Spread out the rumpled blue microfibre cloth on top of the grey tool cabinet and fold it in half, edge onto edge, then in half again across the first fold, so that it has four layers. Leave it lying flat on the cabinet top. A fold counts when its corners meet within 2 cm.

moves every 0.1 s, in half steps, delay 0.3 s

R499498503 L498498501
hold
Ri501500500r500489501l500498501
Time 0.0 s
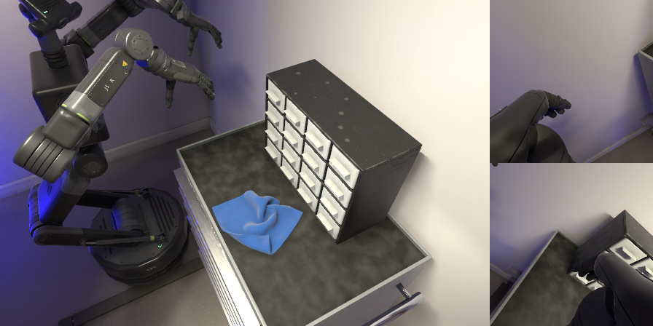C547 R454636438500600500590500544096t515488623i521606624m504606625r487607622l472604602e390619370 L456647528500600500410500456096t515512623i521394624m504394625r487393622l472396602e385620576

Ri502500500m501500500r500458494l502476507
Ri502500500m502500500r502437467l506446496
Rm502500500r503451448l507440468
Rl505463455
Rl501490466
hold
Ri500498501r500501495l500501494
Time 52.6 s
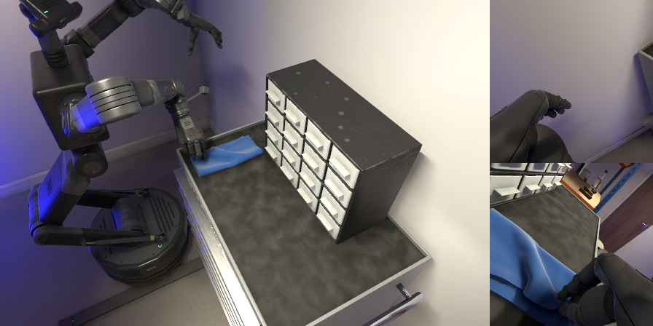C547 R456690434508599485548483414000t515535626i525548625m505549626r490543556l478542551e421607399 L457647528500600500410500456096t515512623i521394624m504394625r487393622l472396602e385620576

R493496509i499513499
R492492512i499505500m499504500l500500502
R489474517t500499500r500500502l501499503
R489454521m500499500
R494436519
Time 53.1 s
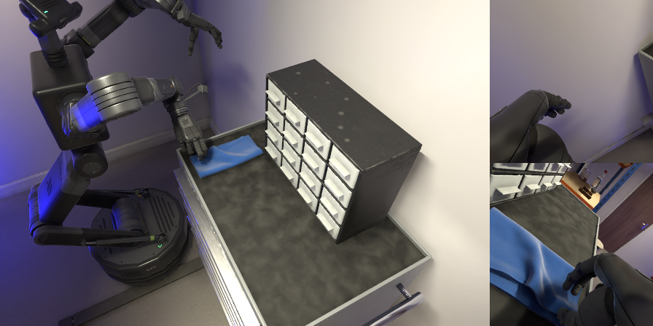C547 R454689436508599485548483414027t515526624i524568625m507568625r490540564l478540557e422606401 L457647528500600500410500456096t515512623i521394624m504394625r487393622l472396602e385620576

R502432512500498500500t500497501i500502500m500502500
R511450507503488501500m500503500
R518470504503478503500t500498500e485514465
R527486503504468505500
R534490505506464504500
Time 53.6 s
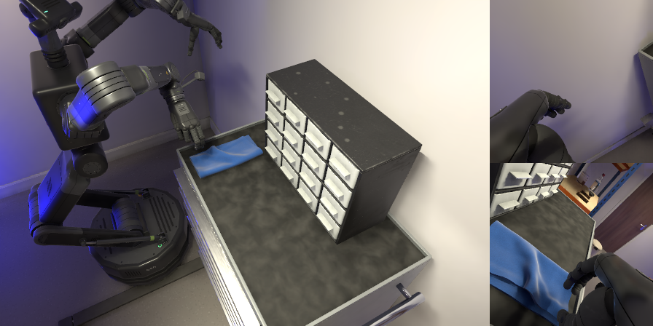C547 R453678440509599485548483414030t515524624i523569625m506569625r490540566l479539559e417601402 L457647528500600500410500456096t515512623i521394624m504394625r487393622l472396602e385620576

R537490508506462504500
R540490509506462504500
R538494511506462504500
R536498510506462504500
R529500510504460505500
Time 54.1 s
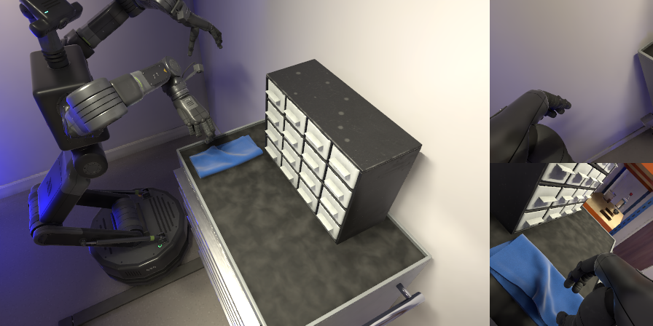C547 R461674441507599492570489429034t515522624i523571625m506571625r490540566l479539559e414606392 L457647528500600500410500456096t515512623i521394624m504394625r487393622l472396602e385620576

R523502511502460506500
R519502512500462504500
R522502513500462504500
R524504512500460504500
R524506512502460506500
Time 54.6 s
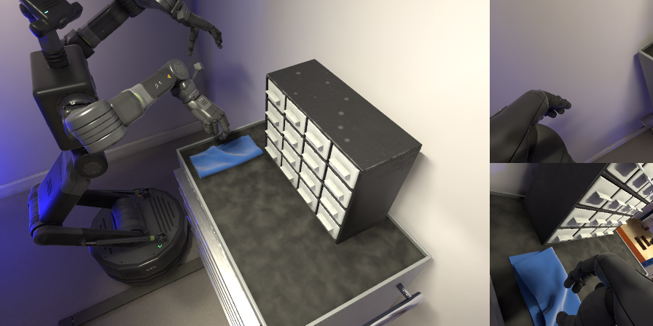C547 R470674444504600497590496457034t515522624i523571625m506571625r490540566l479539559e414614384 L457647528500600500410500456096t515512623i521394624m504394625r487393622l472396602e385621576

R524506512502460506500
R525506514502462506500
R525504514501462504500
R525504514500462504500
R526504514500460504500
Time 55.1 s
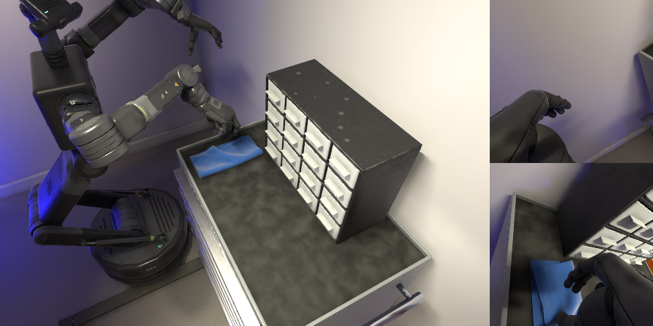C547 R476676447499600498599501490034t515522624i523571625m506571625r490540566l479539559e414621380 L457647528500600500410500456096t515512623i521394624m504394625r487393622l472396602e385621576

R526506514501460504500
R524504512501462504500
R521504511501466504500
R517502511501472504500
R512502510501478504500
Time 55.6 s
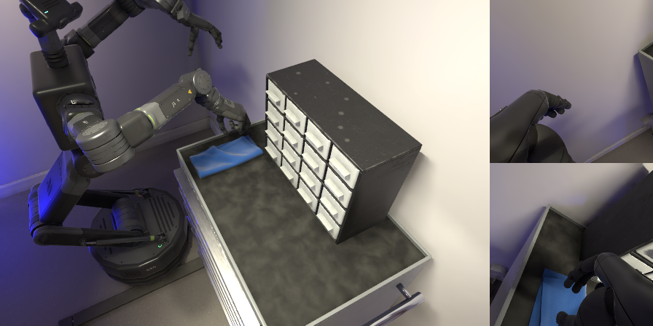C547 R483678451495600497597505524034t515522624i523571625m506571625r490540566l479539559e417624380 L457647528500600500410500456096t515512623i521394624m504394625r487393622l472396602e385621576

R507500506501488502500
hold
hold
hold
hold
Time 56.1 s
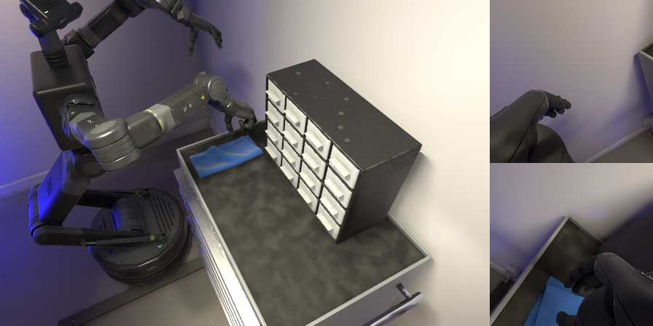C547 R487679453492600497589509545034t515522624i523571625m506571625r490540566l479539559e420625382 L457647528500600500410500456096t515512623i521394624m504394625r487393622l472396602e385621576

R501512502500492496500
R505526502503484490500
R505534502505482490500
R505532502505484490500
R503532501504490492500
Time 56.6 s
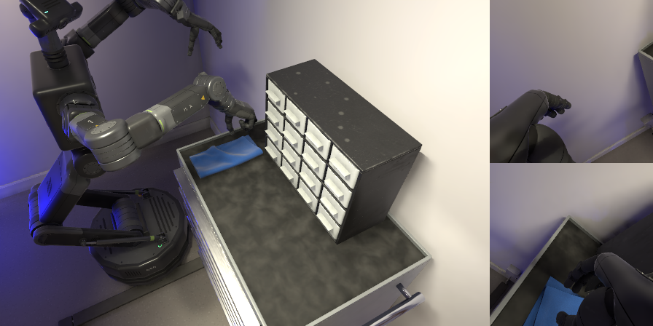C547 R488680453493600497588507547034t515522624i523571625m506571625r490540566l479539559e420626382 L457647528500600500410500456096t515512623i521394624m504394625r487393622l472396602e385620576

R499534503
R496528501
R498520501500500500500
R498510501
R498502501t500503500i500497500m500497500
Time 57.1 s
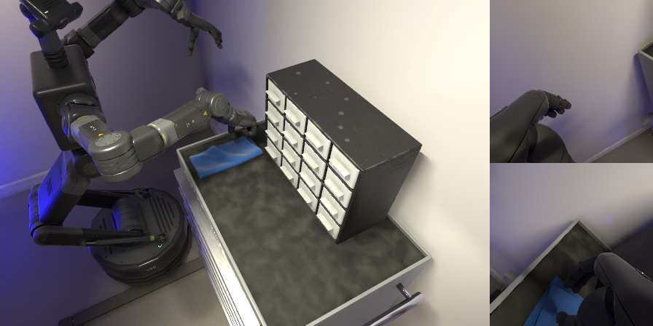C547 R490689453500600499583500556034t515522624i523571625m506571625r490540566l479539559e420632380 L457647528500600500410500456096t515512623i521394624m504394625r487393622l472396602e385621576

R496498500t500505500i500495500m500495500
R493498498i500495500m500495500
R491498499t500504500i500495500m500495500
R491496499t500504500i500495500m500495500
R492498496t500504500i500495500m500495500
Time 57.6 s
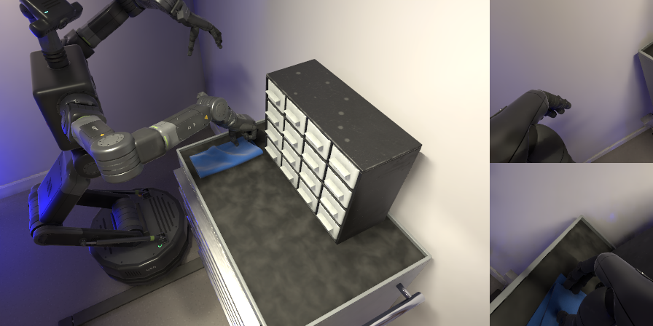C547 R490692453500600500583500556029t515524624i523568626m506569625r490540566l479539559e420633380 L457647528500600500410500456096t515512623i521394624m504394625r487393622l472396602e385621576

R492498496t500504500i500494500m500495500
R492498496t500504500i500494500m500495500
R493498498t500504500i500494500m500495500
R493498498t500504500i500494500m500495500
R491498499t500505500i500493500m500494500
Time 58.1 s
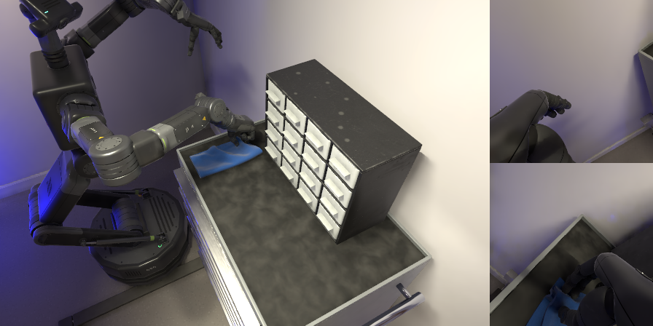C547 R488692452500600500583500556015t515530624i523560626m506561625r490540566l479539559e419634378 L457647528500600500410500456096t515512623i521394624m504394625r487393622l472396602e385621576

R490498497t500506500i500493499m500494500
R490498497t500507499i500492498m500493499
R492498496t500503499m500493499
R493498498t501508498i498495499m500496498
Rt501517495i497493497m499493496r500501498l500501499
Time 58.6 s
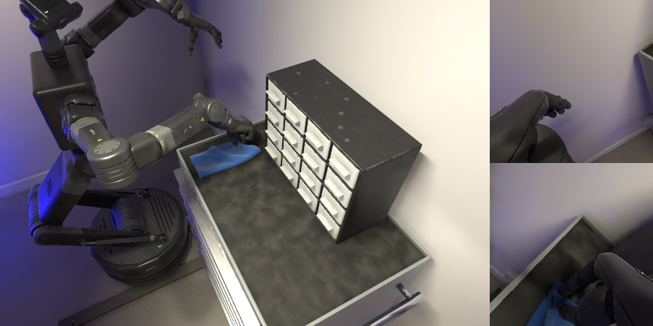C547 R487692452500600500583500556006t515533625i524553626m506555627r490540566l479539559e418635377 L457647528500600500410500456096t515512623i521394624m504394625r487393622l472396602e385621576

Rt502523493i496491497m499491495r500500497l500500497
R504490505t503525492i497491496m499490494r500500497l501500497
R512484508i497491496r500500497l501501497
R519484512r500500497l501501497
R520492514r500500497
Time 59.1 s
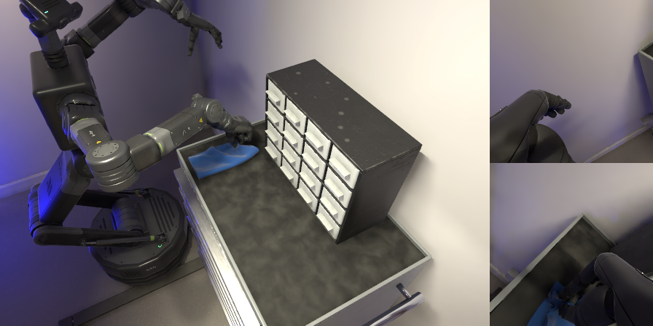C547 R486692451500600500583500556003t514533626i524549625m507552626r490540565l479539558e417636376 L457647528500600500410500456096t515512623i521394624m504394625r487393622l472396602e385621576

R514496510r500500497l500500498
Rr500500497l500500498
hold
Rr500501498l500501498
R496496501
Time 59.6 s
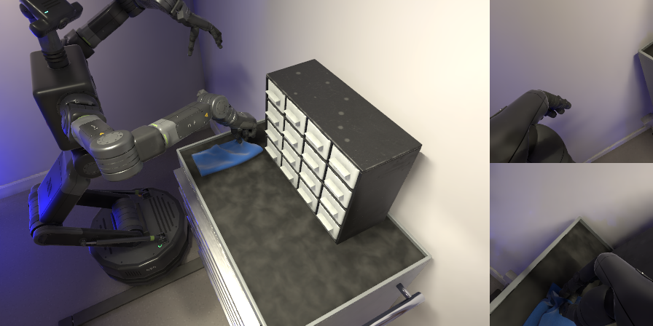C547 R490690453500600499583501556002t515535625i524551626m508553626r490540560l479540554e420631380 L457647528500600500410500456096t515512623i521394624m504394625r487393622l472396602e385621576

hold
Rr499501499l500501499
R496496501
Rr499501499
Rr500502499
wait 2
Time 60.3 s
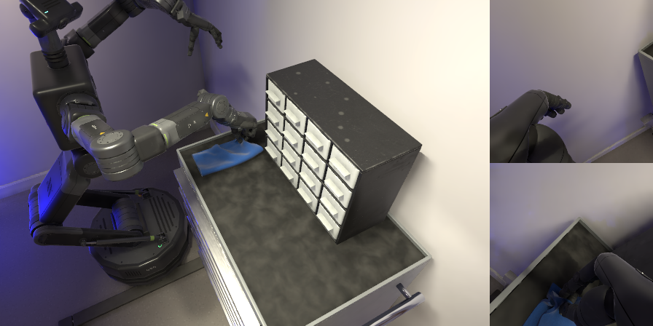C547 R490690454500600499583500556002t515535625i524551626m508553626r490541557l478542551e420631380 L457647528500600500410500456096t515512623i521394624m504394625r487393622l472396602e385621576

R501496502t502519493i497491497m497492496r500500501l500500501
R504496505t501507497i499503500m498503498r500498503
R505496507t500493499i501515500m499514499r500499505l501498504
R505496507t501488499i500515499m500517499r500499505l501498505
R504496505t501485500i499518499m500515500r500499504
R503498503t500492500i499510499m500507500r500500502
R503498501t500498500i500504500m500502500r500500502l500500502
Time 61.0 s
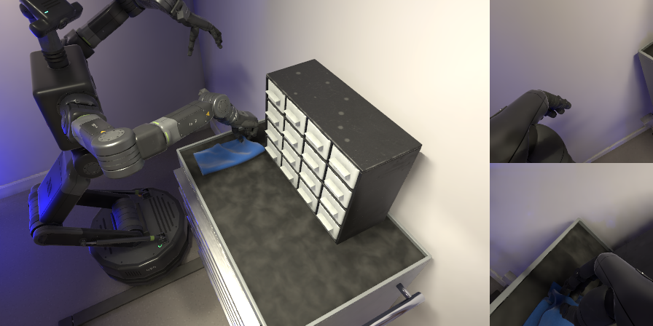C547 R492690454500600500583500556019t515530624i525563626m507565625r490542561l479540554e421630381 L457647528500600500410500456096t515512623i521394624m504394625r487393622l472396602e385621576

R501496502r500500502
R509488507r500500502l500500502
R518482513r500500502l500500502
R518472513r500499501
R509468507r500499501
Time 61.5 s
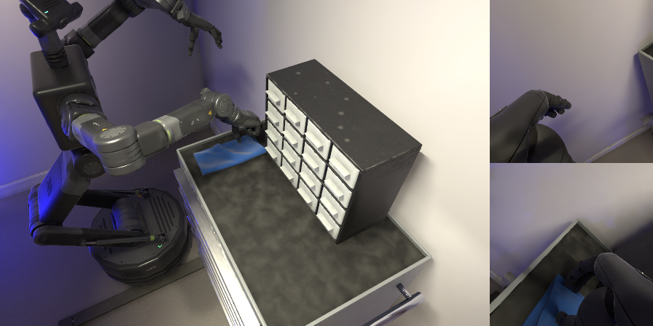C547 R493690455500600500583500556035t515522624i524572625m506572625r490541564l479540557e422629382 L457647528500600500410500456096t515512623i521394624m504394625r487393622l472396602e385621576

R501464502
R498466501
R496476501
hold
hold
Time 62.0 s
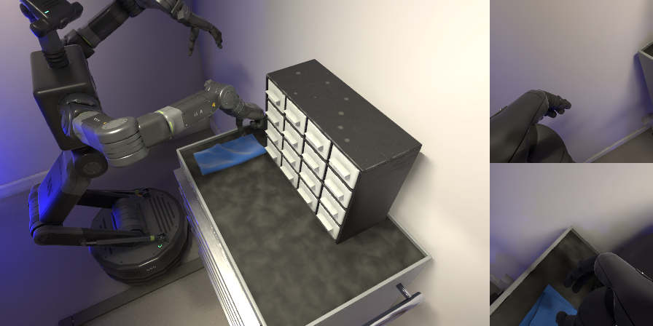C547 R496683457500600500583500556034t515522624i524571625m506572625r490540566l478540559e423626385 L457647528500600500410500456096t515512623i521394624m504394625r487393622l472396602e385621576

R498498501
hold
R497500499497502499500
R499504496493506494500
R499508492489510487500e499500498
R500512489486512484500e497498499
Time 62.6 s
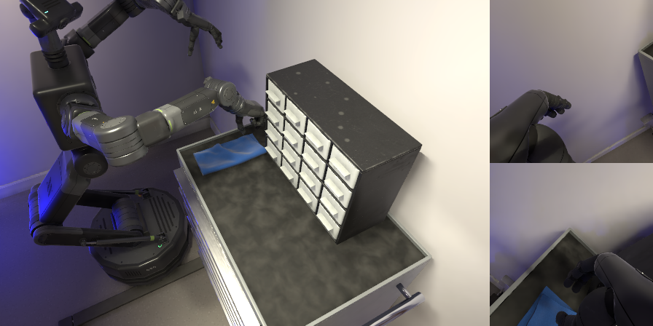C547 R496681457500600499583500556034t515522624i524571625m506572625r490540566l478540559e423625386 L457647528500600500410500456096t515512623i521394624m504394625r487393622l472396602e385621576

R501516487485514482500
R502516489485514482500
R501512491486512484500
R500510494489510487500
R498516494492506490500
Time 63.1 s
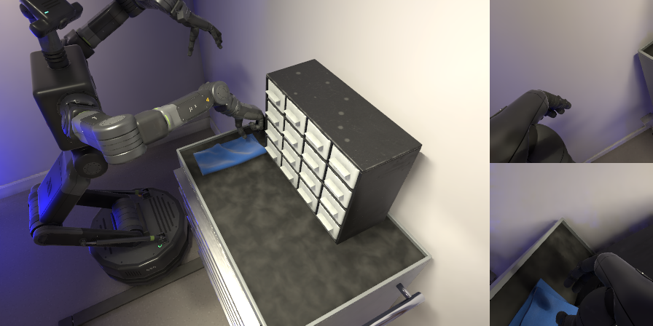C547 R497685453511599489588496548034t515522624i524571625m506572625r490540566l478540559e423624386 L457647528500600500410500456096t515512623i521394624m504394625r487393622l472396602e385621576

R497528497496504495500t500505499i499497499m500498499r500500499
R496534501t500502500i500498500m500498500r500500501
R496530501t500502500i500499500m500499500r499500500
R498518501t500506499i500497500m500497500r500500499l501500499
Rt500499500i500501500m500500501r500501500l501499500
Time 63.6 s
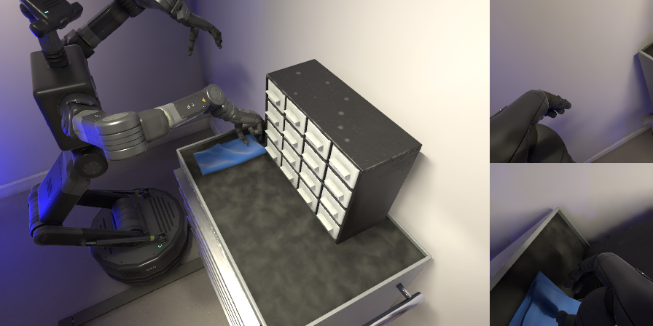C547 R498690452518596481590491543031t515525624i524570625m506571625r490540566l478540559e424623388 L457647528500600500410500456096t515512623i521394624m504394625r487393622l472396602e385621576

R496506500t501504500i500498500m500498500r500500499
Rt502508498i499495499m500496498r500500497l500500498
R495504498t502512498i499493499m500494498
R494504496t503510498i499494499m500495499r500500497l501500497
R492502496t502506499m500496500r500500497l501501498
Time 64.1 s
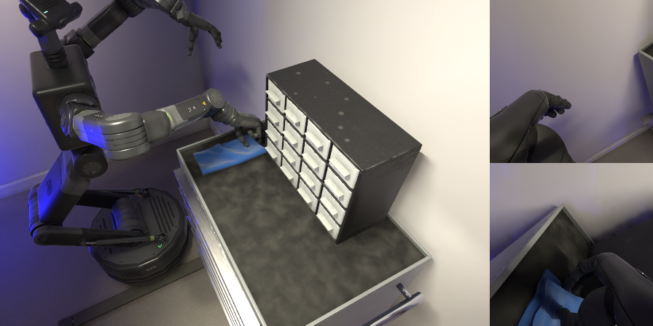C547 R498693452519596480590491543025t513528623i524568625m506569625r490540565l479539559e425624388 L456647528500600500410500456096t515512623i521394624m504394625r487393622l472396602e385621576

R491500499t502504499i500496499m500496499l501501498
R491500499t501504499r500500497l500500498
R491500499i500496499m499497499l500500498
R490500497t501503500r500501497l500500498
R490500497m500497500l500501498
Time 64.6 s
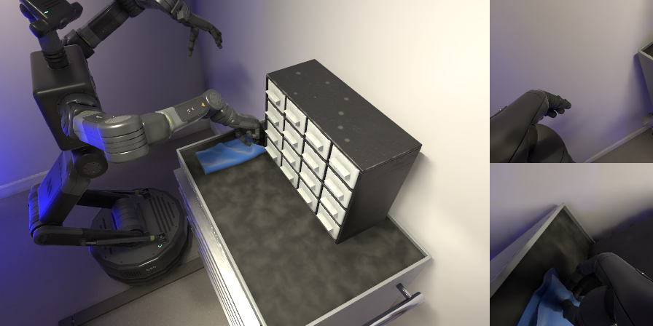C547 R497693451519596481590491543007t515539621i523561624m507562623r490540561l479540555e424625387 L457647528500600500410500456096t515512623i521394624m504394625r487393622l472396602e385621576

R490500497t501503500i500496500
R490500497t501504499i500495499m500496499r500501499l500501499
Rl500501499
Rt501505499i499494499m500496499r499501499
R493490498r499501499
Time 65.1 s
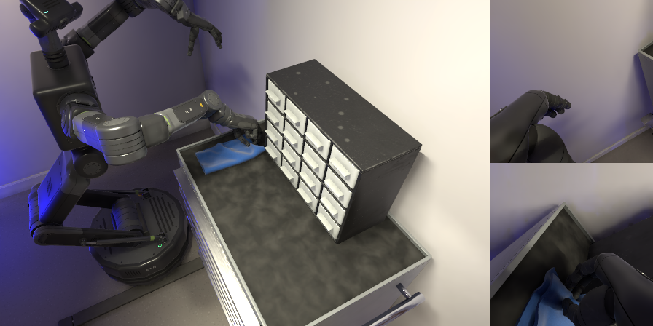C547 R496693451519596481590491543005t515541621i523561625m506561624r490541557l479541552e423625386 L457647528500600500410500456096t515512623i521394624m504394625r487393622l472396602e385621576

R490468497m500496499
R485448495t501507498i499494498m500495498r500501499
R480436492
R471436490502498499500
R462440484506498498500i500494499
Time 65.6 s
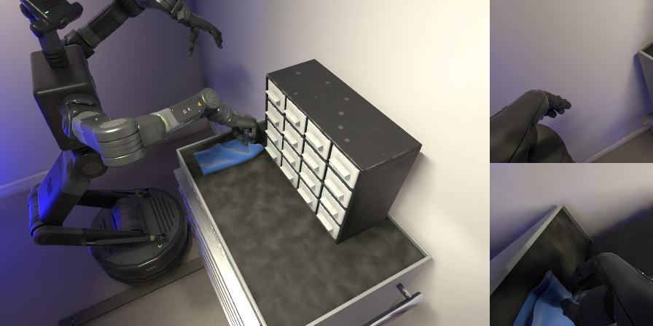C547 R494688450518596481590491543003t515540622i523559625m506558624r490542556l478542551e421625384 L457647528500600500410500456096t515512623i521394624m504394625r487393622l472396602e385621576

R454450481506500498500
R449460478506500498500t501508497i499494498m499496499
R450466480506500500500t501509497m499496499
R457474482504500500500i499494498
R468482488502500499500m500496499
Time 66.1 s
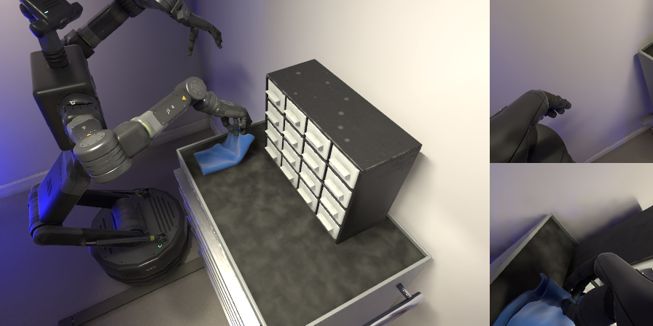C547 R486676446520597484590488543003t516540623i524558625m506557624r490543556l478542551e414628377 L457647528500600500410500456096t515512623i521394624m504394625r487393622l472396602e385621576

R483492495
hold
Rt501510497m500496498
hold
Ri499494498
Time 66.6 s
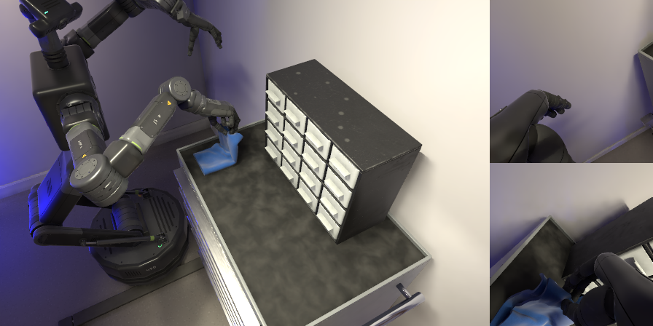C547 R479672443521597487589486543002t516540623i524557625m506556624r490543556l478542551e410641370 L457647528500600500410500456096t515512623i521394624m504394625r487393622l472396602e385621576

hold
R485504495502500499500t501510496i499493498
R465514485504500499500m500495498
R448524481506498498500e504678500
R443530478506498498500
R444538476506500500500
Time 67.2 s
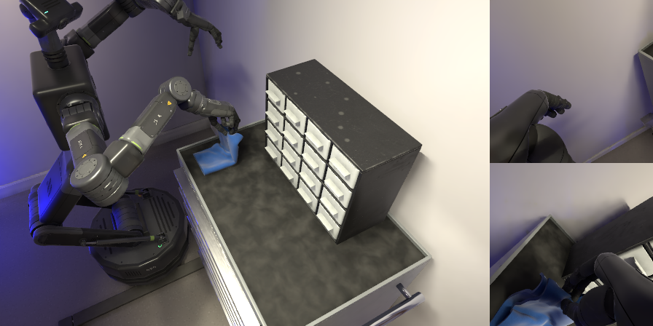C547 R478672442521597487589486543002t516540623i524557625m506556624r490543556l478542551e410643369 L457647528500600500410500456096t515512623i521394624m504394625r487393622l472396602e385621576

R447544479506500500500
R456544480504500500500
R468540484504500499500
R481528490
R490512497
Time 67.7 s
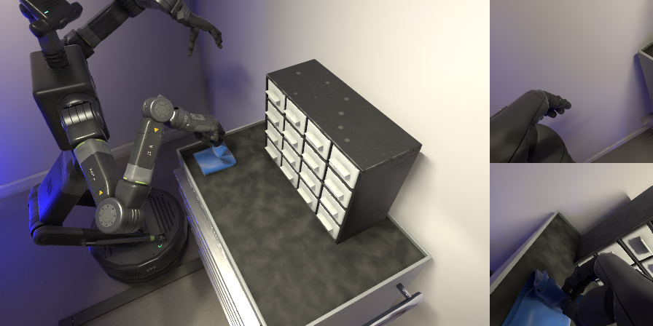C547 R466681437522597494589482543002t516540623i524557625m507556624r490543556l478542551e407685373 L457647528500600500410500456096t515512623i521394624m504394625r487393622l472396602e385621576

hold
hold
R499498503
hold
hold
